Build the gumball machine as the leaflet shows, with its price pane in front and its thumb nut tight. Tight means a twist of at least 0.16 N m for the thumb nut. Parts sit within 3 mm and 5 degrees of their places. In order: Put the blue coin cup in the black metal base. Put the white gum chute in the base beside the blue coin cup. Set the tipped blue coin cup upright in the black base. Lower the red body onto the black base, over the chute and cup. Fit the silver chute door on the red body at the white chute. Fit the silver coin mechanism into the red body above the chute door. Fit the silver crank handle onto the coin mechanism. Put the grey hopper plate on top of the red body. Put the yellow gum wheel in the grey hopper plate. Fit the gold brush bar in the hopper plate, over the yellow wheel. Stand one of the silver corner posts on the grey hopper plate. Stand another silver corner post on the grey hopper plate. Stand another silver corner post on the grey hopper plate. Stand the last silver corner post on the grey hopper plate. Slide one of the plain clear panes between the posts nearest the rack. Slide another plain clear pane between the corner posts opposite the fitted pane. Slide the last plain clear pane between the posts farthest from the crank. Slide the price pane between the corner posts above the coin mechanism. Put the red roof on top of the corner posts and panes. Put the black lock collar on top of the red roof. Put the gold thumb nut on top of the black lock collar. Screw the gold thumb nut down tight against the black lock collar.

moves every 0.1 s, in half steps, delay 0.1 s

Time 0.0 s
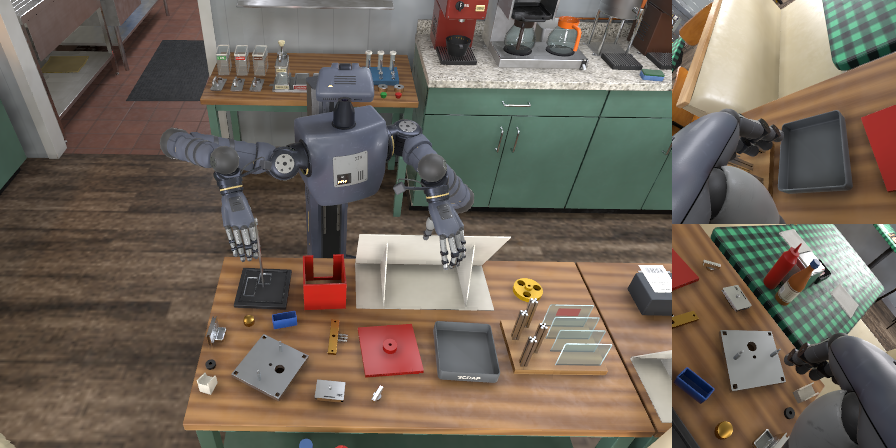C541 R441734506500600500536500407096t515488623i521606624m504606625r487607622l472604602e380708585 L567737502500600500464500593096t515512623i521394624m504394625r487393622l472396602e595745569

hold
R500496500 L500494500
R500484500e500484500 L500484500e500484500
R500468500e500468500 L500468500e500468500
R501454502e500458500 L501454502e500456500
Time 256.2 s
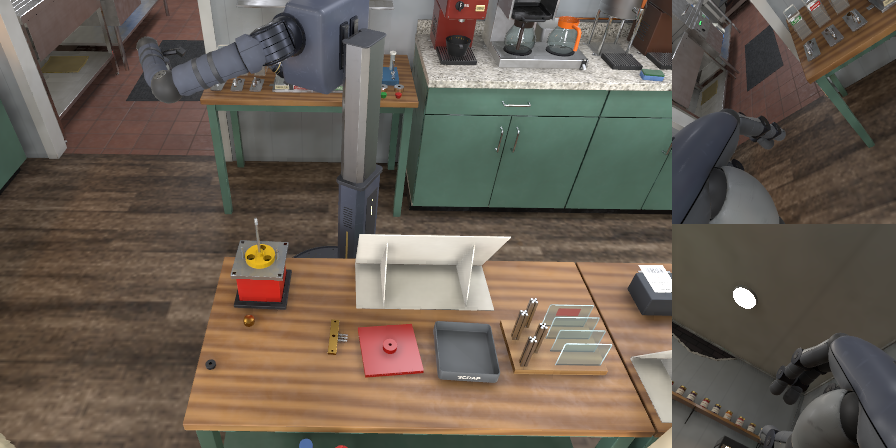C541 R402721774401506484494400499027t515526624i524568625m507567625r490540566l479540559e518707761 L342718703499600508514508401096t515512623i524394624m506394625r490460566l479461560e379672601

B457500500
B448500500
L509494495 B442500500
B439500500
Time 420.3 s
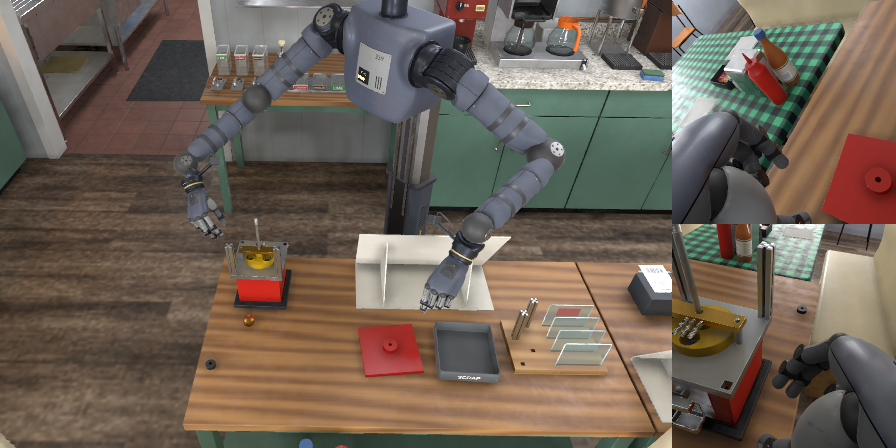C541 R411763551552585494492497400041t515519624i524575625m506575625r490540566l479539560e435696633 L565749467489599503556503583027t515482625i515424626m506456574r490460566l479461560e638685542

L592520503502468499500
L593520505503470497500
L596520508502470499500
L596520508502468499500
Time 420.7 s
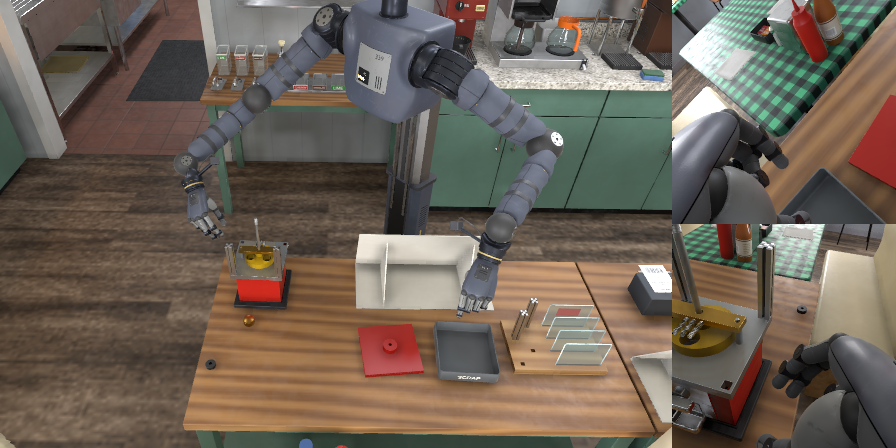C541 R411763551552585494492498400041t515519624i524575625m506575625r490540566l479539560e435696633 L586753467489599502534502594027t515482625i515424626m506456574r490460566l479461560e641686555

L596520511502470499500
L592520516502474499500
L589520521502478499500e497510554
L585520529500482500500e489520560
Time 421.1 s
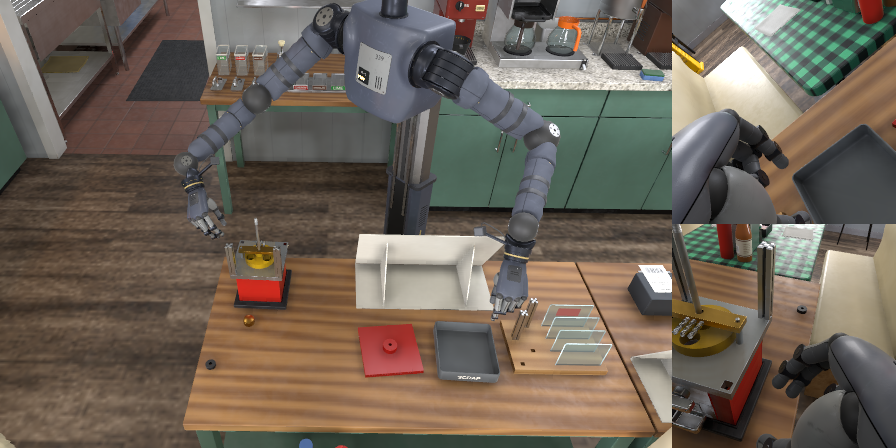C541 R411763551552585494492497400041t515519624i524575625m506575625r490540566l479539560e435696633 L607757471489599501514500599027t515482625i515424626m506456574r490460566l479461560e641687566

L584524535500484500500e482524561
L584536538500484497500
L576546534500486497500
L552550520500492500500
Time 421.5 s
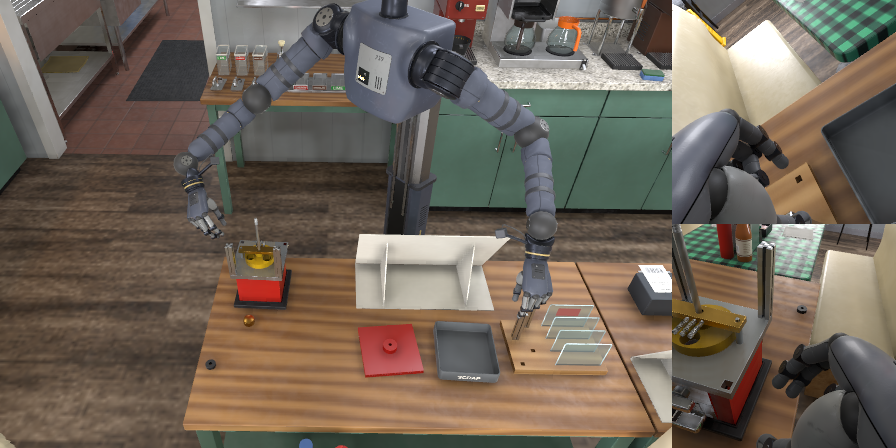C541 R411763551552585494492497400041t515519624i524575625m506575625r490540566l479539560e435696633 L625765478489599500503500600027t515482625i515424626m506456574r490460566l479461560e639690577

L527548509500496500500
L508538504
L501528504
L499518506
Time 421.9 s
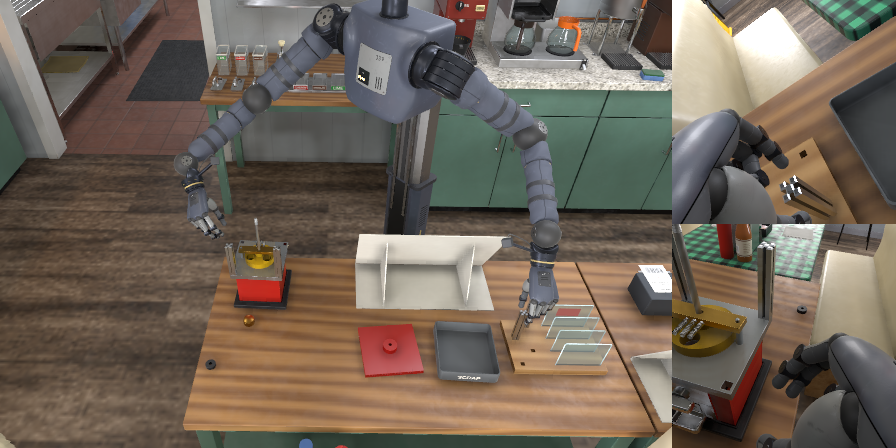C541 R411763551552585494492498400041t515519624i524575625m506575625r490540566l479539560e435696633 L629774480489599500501500600027t515482625i515424626m506456574r490460566l479461560e638692576

L500512503
L500510500
L500508497
L499504498
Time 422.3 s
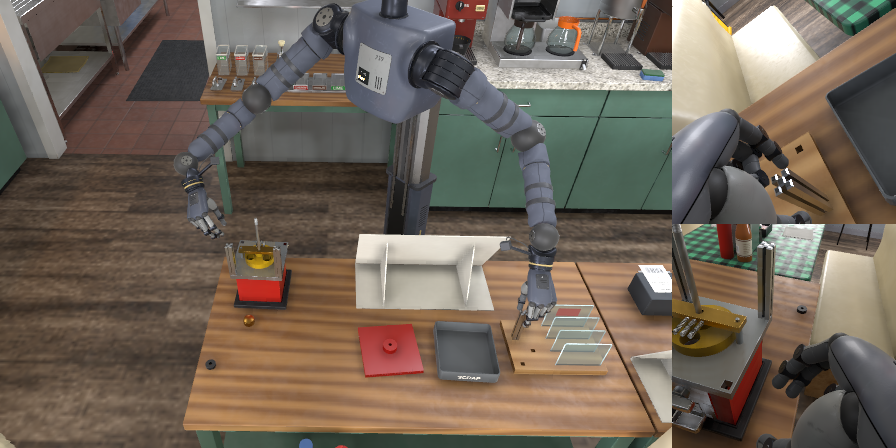C541 R411763551552585494492497400041t515519624i524575625m506575625r490540566l479539560e435696633 L629776480489599500501500600027t515482625i515424626m506456574r490460566l479461560e637693575

hold
hold
hold
hold
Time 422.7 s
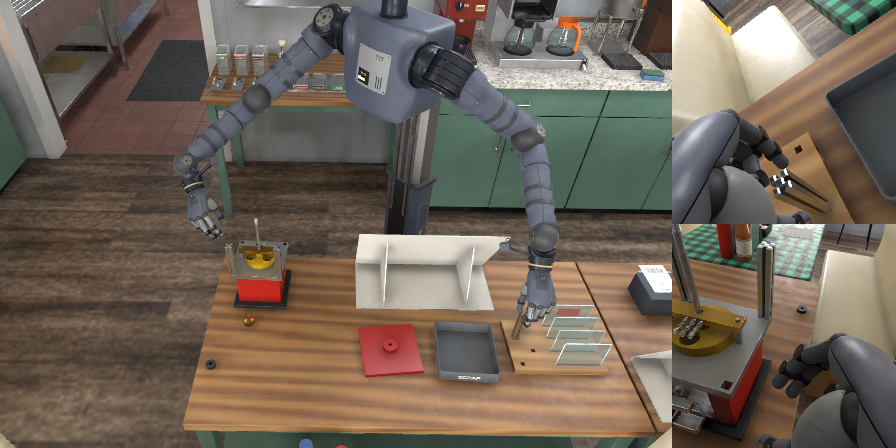C541 R411763551552585494492497400041t515519624i524575625m506575625r490540566l479539560e435696633 L628776480489599500501500600027t515482625i515424626m506456574r490460566l479461560e637693575

Lt500496500i500505500
Lt500488500i500513500
Lt500488500i500514500
Lt500488500i500507500
Lt500495499i500505499
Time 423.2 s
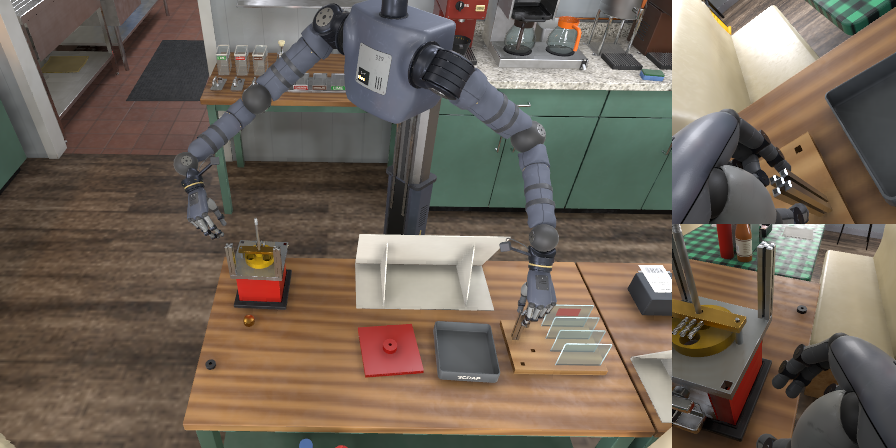C541 R411763551552585494492498400041t515519624i524575625m506575625r490540566l479539560e435696633 L628776480489599500501500600010t515471625i515436626m506456574r490460566l479461560e637693575

Lt500499499i500504499
Lt501494497i502511497m500500499r500500499l500500499
Lt501488496i502515496m500500497r500500497l501500497
Li502512496
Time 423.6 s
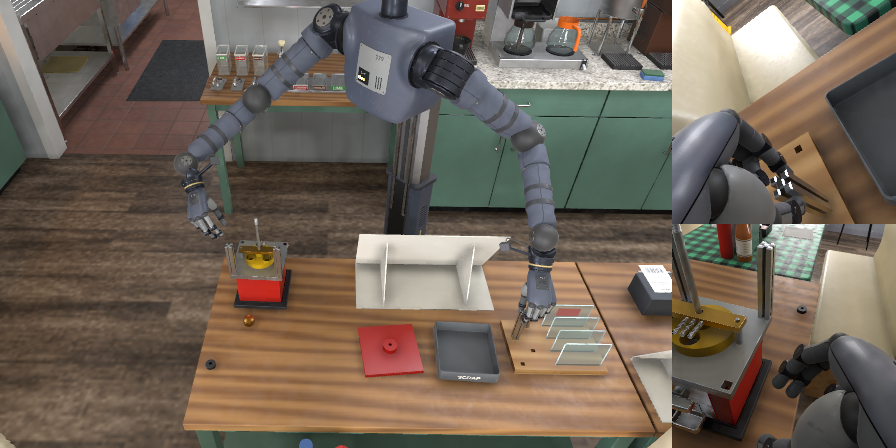C541 R411763551552585494492498400041t515519624i524575625m506575625r490540566l479539560e435696633 L629776480489599500501500600004t515468623i516442625m506456574r490460565l479461559e637693575

Lt500493499i501508498m500500497r500500497
Li501507498m500500497r500500497l501500497
Lt500494499i501506498m500500497
Lt501496499i501505499m500500497r500500497
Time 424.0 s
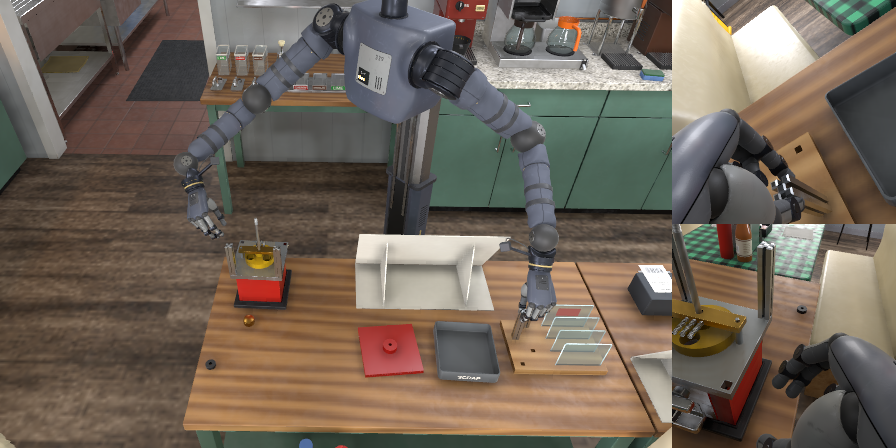C541 R411763551552585494492498400041t515519624i524575625m506575625r490540566l479539560e435696633 L628776480489599500501500600002t515467624i516443625m506456570r490460562l480461555e637693575

Lt500498499i500502499m500500497l500499498
L502498499t500499499m500500497r500499499l499499499
L500494497m500500499r500498500
L500490497t500497499l500500501
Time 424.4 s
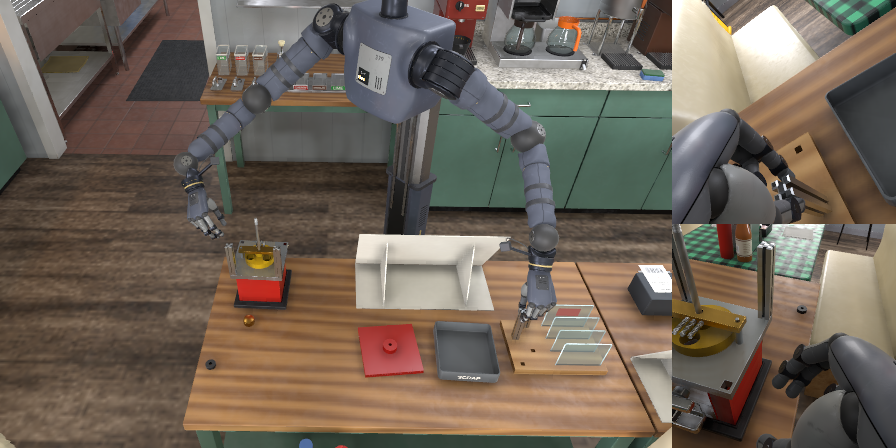C541 R411763551552585494492498400041t515519624i524575625m506575625r490540566l479539560e435696633 L629776480489599500501500600004t515468624i516443625m506456566r490460559l479460553e637693575

L499488498
Lt501494499i501505499m500500501
L500496500t501493499i501506499m500500499r500500499l500499500
Lt500492498i501508498r500499498l500499499
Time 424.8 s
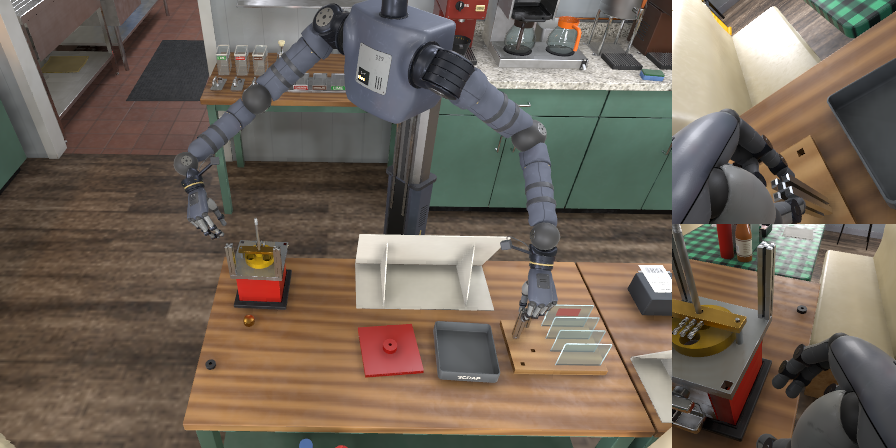C541 R411763551552585494492498400041t515519624i524575625m506575625r490540566l479539560e435696633 L628774479489599500501500600005t515468624i516442625m506456567r490458560l479460554e638692575

Lt500492498m500500497l500499498
Lt500494499i501506498m500499498r499499498
L502494499t501496499i501505498
L502488499i501504499m500500501r500501500
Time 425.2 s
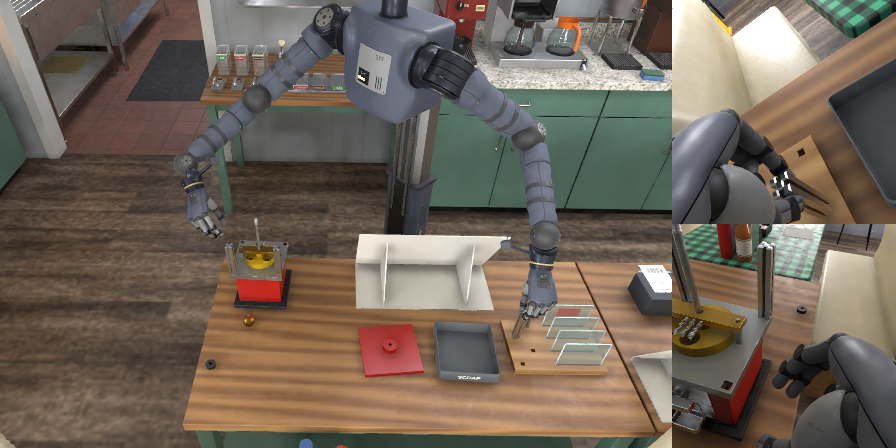C541 R411763551552585494492498400041t515519624i524575625m506575625r490540566l479539560e435696633 L629774479489599500501500600003t515467624i516443625m506455564r490457558l479459552e638692575

L500482500t500497499i500502499m500501502r500501502l500500501
L498478501t500498500i500501500m500501503r500501503l500501502
L498476501t500499500m500501503r500501503l500501503
L500474500m500500504r500501503l501501503e502494509
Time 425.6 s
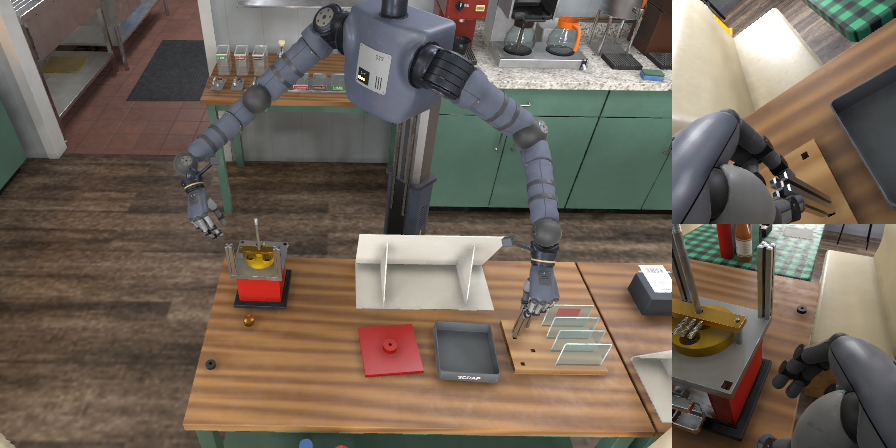C541 R411763551552585494492498400041t515519624i524575625m506575625r490540566l479539560e435696633 L629770479490599500501500600004t515467624i516442625m507456567r490459560l478460554e639690577

L500470500t500499500e494504512
L497470500i500501500m500500503r500500502l500500502e490510513
L485470494500504500500t500499500r500500502
L469470487500508500500m500500502l500500502
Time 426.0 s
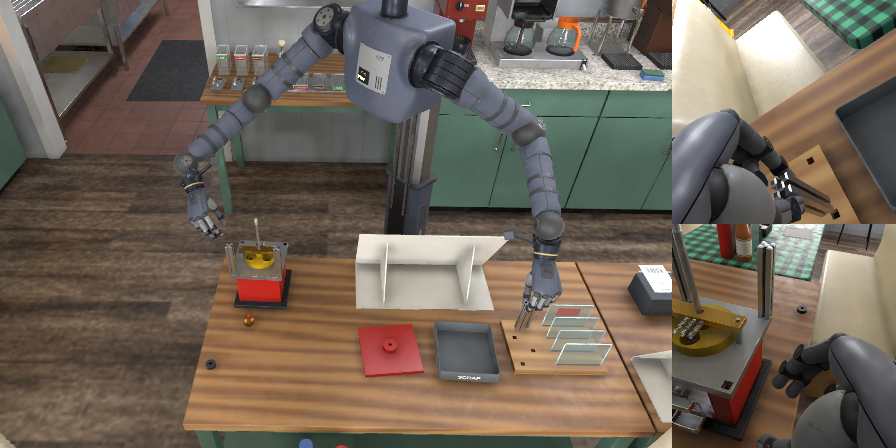C541 R411763551552585494492498400041t515519624i524575625m506575625r490540566l479539560e435696633 L628764479489599500501500600004t515468625i516442626m507456571r490459563l479460557e638691579

L448462477500512500500
L431452471500514500500r500500501
L419448473501516502500t501499499
L414450479501516502500
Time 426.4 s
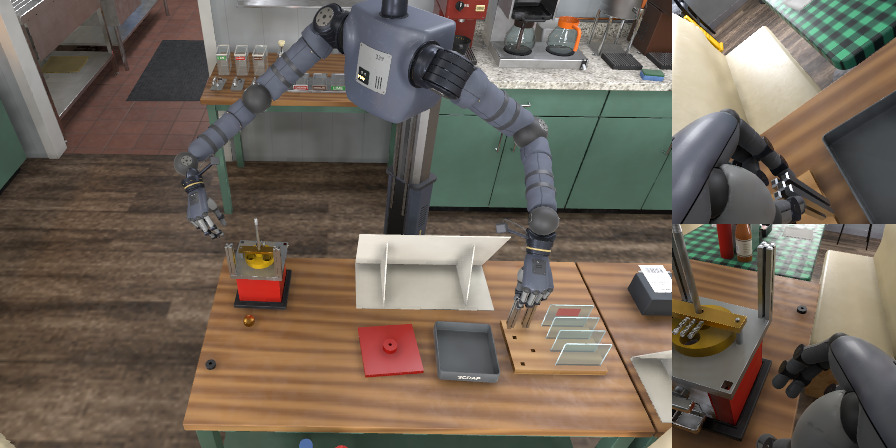C541 R411763551552585494492498400041t515519624i524575625m506575625r490540566l479539560e435696633 L615754474490599501511500599004t515468625i516442626m507456572r490459564l479460558e639691573

L410458487500518500500m500500501
L407468493500520500500
L404474492500524500500
L401478495500528500500
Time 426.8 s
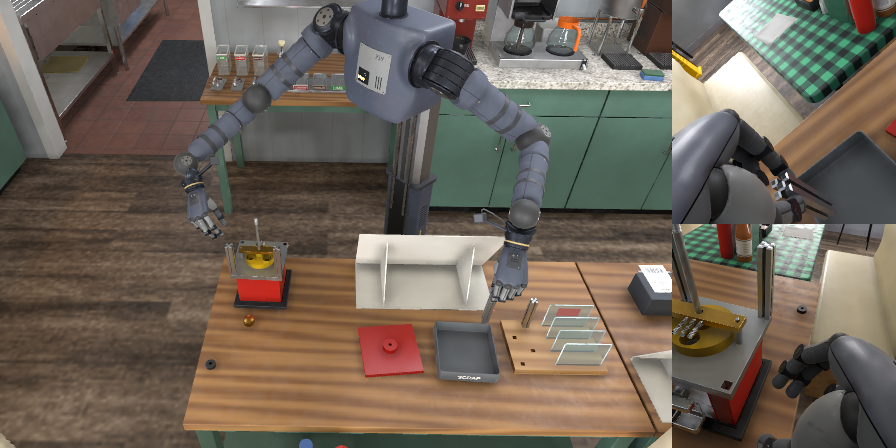C541 R411763551552585494492497400041t515519624i524575625m506575625r490540566l479539560e435696633 L595746472490599503525500597004t515468624i516442626m507456573r490459564l479460558e638692565

L405478499500530503500
L407480505500530503500
L404484505500530503500
L400486503500530503500
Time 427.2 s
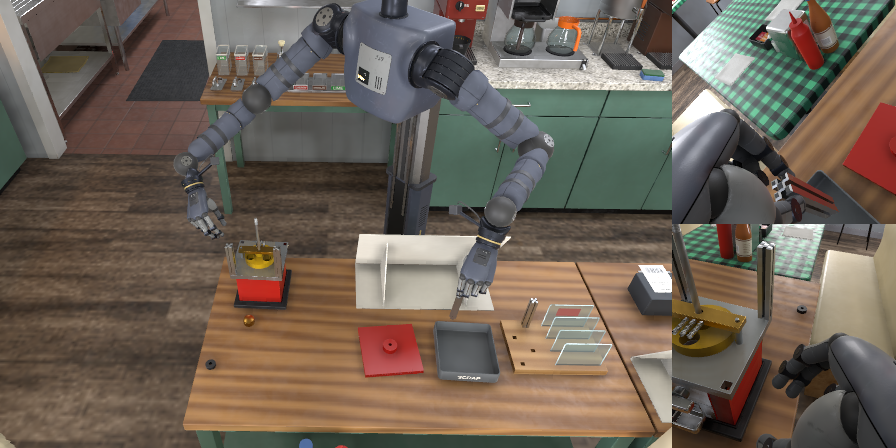C541 R411763551552585494492498400041t515519624i524575625m506575625r490540566l479539560e435696633 L574742472490599505546501589004t516468624i516442626m507456573r490459564l479460558e637692554

L399490502498528501500t499500500
L402492502498528501500
L406494504500530503500
L409494509500530503500t500499500
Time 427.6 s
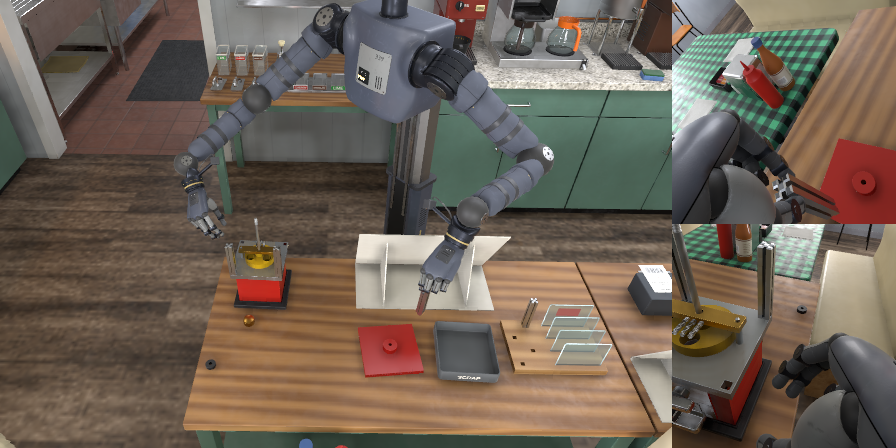C541 R411763551552585494492498400041t515519624i524575625m506575625r490540566l479539560e435696633 L552740472491599506565501576005t515469624i516442626m507456573r490459564l479460558e631693539

L409492511500530503500
L409492517498530501500
L409492527498528501500e452516454
L409494537501526502500
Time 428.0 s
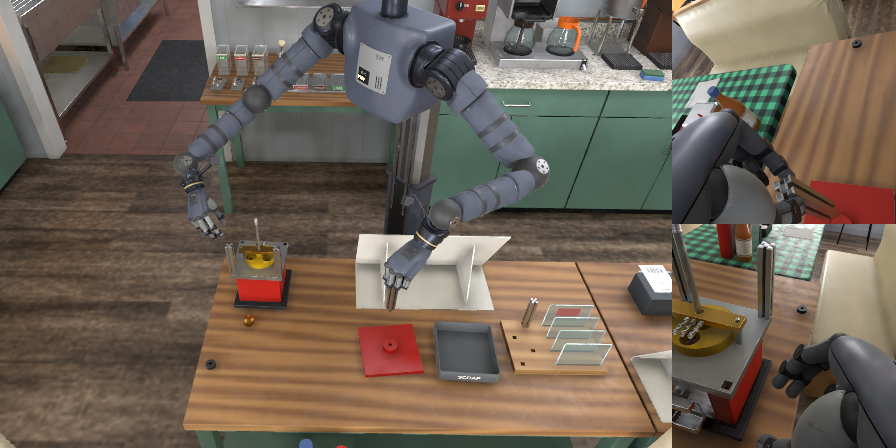C541 R411763551552585494492498400041t515519624i524575625m506575625r490540566l479539560e435696633 L532738476492599507581502559006t515469624i516442626m507456573r490459564l479460558e622694526

L417492546501524502500
L427490553500522503500
L430490563500522503500
L430490569500522503500
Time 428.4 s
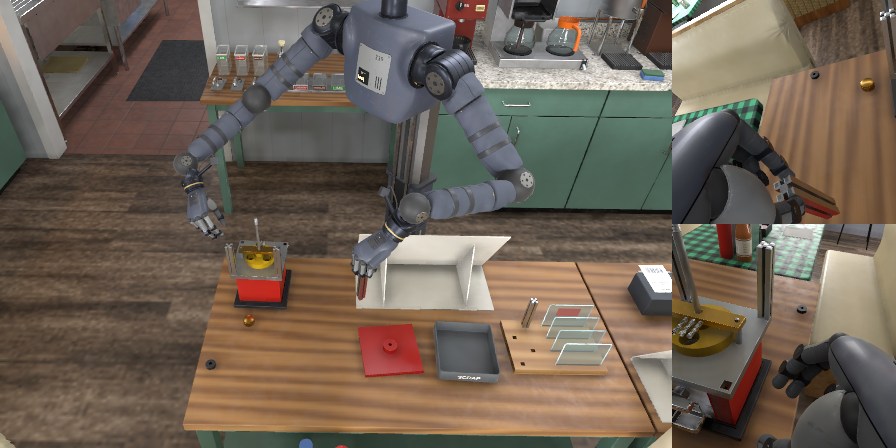C541 R411763551552585494492498400041t515519624i524575625m506575625r490540566l479539560e435696633 L514737486493599509590503544006t515469624i516442626m507456573r490459564l479460558e612699521

L432492572501520502500
L434494571500520500500
L431498573498522501500
L429500575500522503500
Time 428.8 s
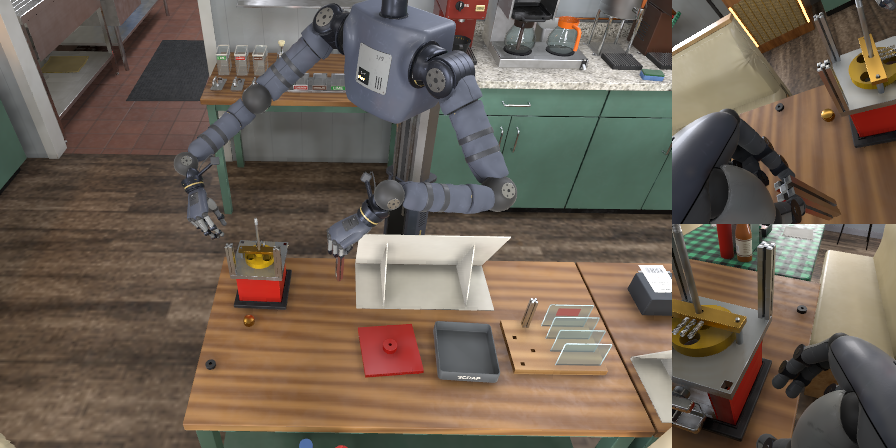C541 R411763551552585494492498400041t515519624i524575625m506575625r490540566l479539560e435696633 L499735502494599510596503528006t515469624i516442626m507456573r490459564l479460558e600705520

L435500575501520502500e435532511
L439500574500518500500
L445500582500518500500
L450500588500518500500
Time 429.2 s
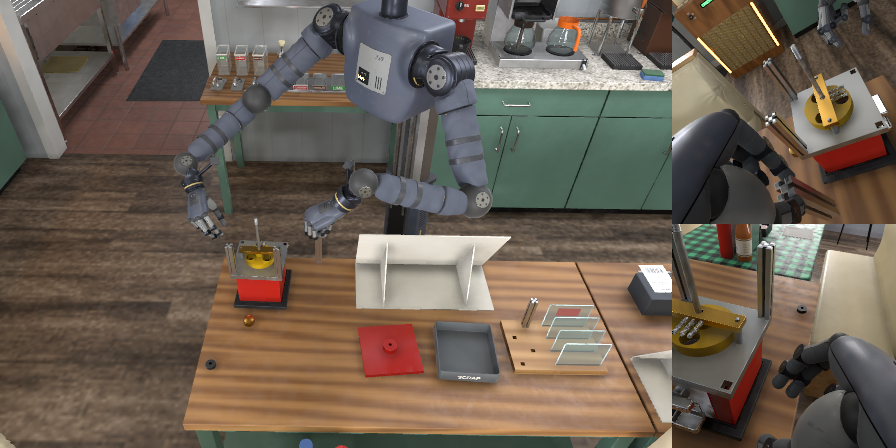C541 R411763551552585494492498400041t515519624i524575625m506575625r490540566l479539560e435696633 L485736519495599511599503513006t515469624i516442626m507456573r490459564l479460558e586711523

L450500588500516503500
L446502579500516503500
L433502564500516500500
L421500545500512500500
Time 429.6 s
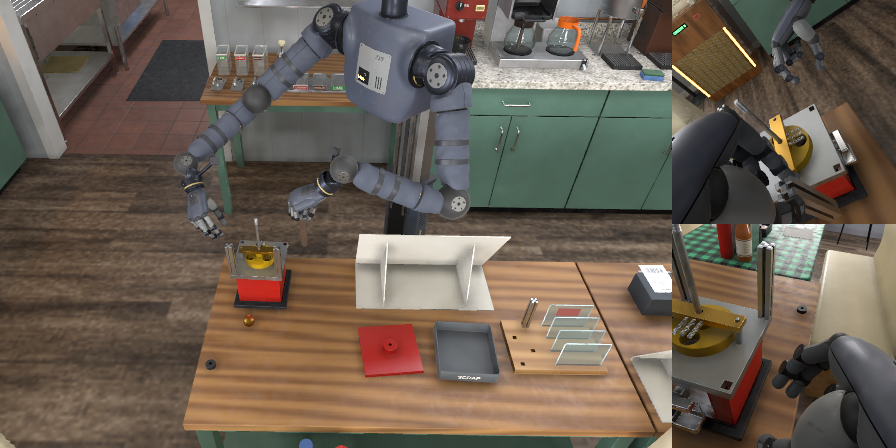C541 R411763551552585494492497400041t515519624i524575625m506575625r490540566l479539560e435696633 L473736538496599511600504501006t515469624i516442626m507456573r490459564l479460558e571716527

L413500532500506500500
L408502520
L405502512e413484503
L404502505501500502500e416464478
